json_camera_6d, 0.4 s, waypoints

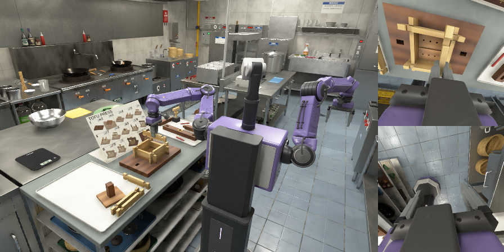R 830 -23 1315, -2 91 41, 86 23 -46, 94. L -211 53 1434, -3 91 42, 52 -34 78, 11. Base. Camera 805, 2 -91 -42
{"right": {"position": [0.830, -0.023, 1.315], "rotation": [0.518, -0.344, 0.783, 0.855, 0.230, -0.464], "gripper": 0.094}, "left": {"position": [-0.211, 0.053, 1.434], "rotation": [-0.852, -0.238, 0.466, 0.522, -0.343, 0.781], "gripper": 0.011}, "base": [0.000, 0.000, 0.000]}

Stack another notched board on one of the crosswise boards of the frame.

{"right": {"position": [0.829, -0.024, 1.312], "rotation": [0.518, -0.347, 0.782, 0.855, 0.231, -0.464], "gripper": 0.094}, "left": {"position": [-0.212, 0.053, 1.432], "rotation": [-0.854, -0.234, 0.465, 0.520, -0.345, 0.781], "gripper": 0.000}, "base": [0.028, 0.000, 0.002]}
